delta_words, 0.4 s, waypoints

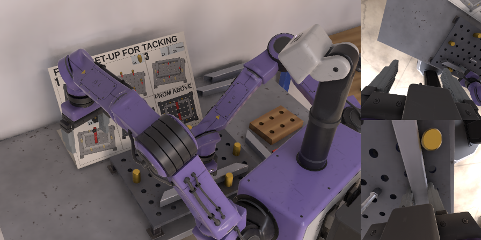R 98 1157 1002, 0 100 0, 49 0 -87, 30. L -208 850 883, 0 100 0, 69 0 72, 94. Base. Camera 1226, 2 66 75, 100 -3 0

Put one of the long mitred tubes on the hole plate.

R right 2 down 1 near 2 ccw 1 close 10 L up 1 B500500500
